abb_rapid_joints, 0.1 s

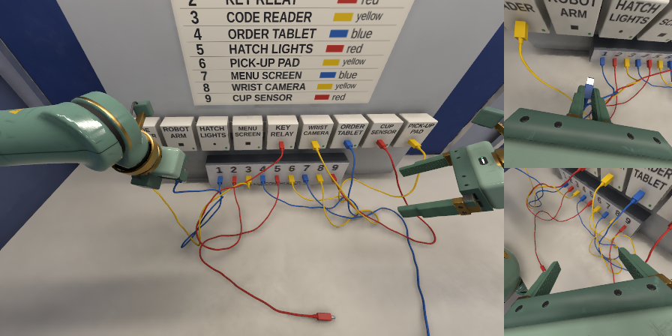R joints -43 79 64 130 132 -79 -5, 392 -323 212, 35 54 -77, 83 -55 0, 108. L joints 109 48 -92 132 98 -97 103, 471 146 194, 49 -11 -87, -22 -98 0, 14. Torso joints 280. Base. Head -3 44. Camera 172 -5 499, 72 -4 -70, -5 -100 0
T_ROB_R: MoveAbsJ [-42.5,78.8,63.8,130.0,132.0,-78.9,-4.9], vmax, fine, tool0;
T_ROB_R: g_MoveTo 107.9;
T_ROB_L: MoveAbsJ [108.8,47.5,-91.9,131.7,98.2,-96.6,103.2], vmax, fine, tool0;
T_ROB_L: g_MoveTo 14.1;
Set_torso [280.0];
Set_base [0.0,0.0,0.0];
Set_head [-3.0,44.1];

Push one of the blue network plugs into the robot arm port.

T_ROB_L: MoveAbsJ [108.8,47.1,-92.2,129.2,98.2,-96.9,103.6], vmax, fine, tool0;
T_ROB_L: g_MoveTo 0.0;
Set_base [0.0,0.2,0.0];
